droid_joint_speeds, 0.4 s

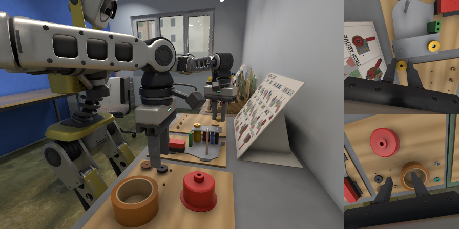R joints 95 61 -99 111 -89 85 -131, 410 -268 123, 0 0 -100, 1 -100 0, 44. L joints 80 20 -80 75 -101 94 122, 517 85 106, 0 0 -100, -93 37 0, 25. Torso joints 380. Base. Camera 542 -583 323, -29 91 -30, 95 30 -2

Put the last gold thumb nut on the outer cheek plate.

[0.00, 0.00, 0.00, 0.00, 0.00, 0.00, 0.00, 0.60, -0.04, -0.15, 0.00, -0.10, -0.06, -0.02, 0.68, 1.00, 0.000, 0.000, 0.000, 0.000]
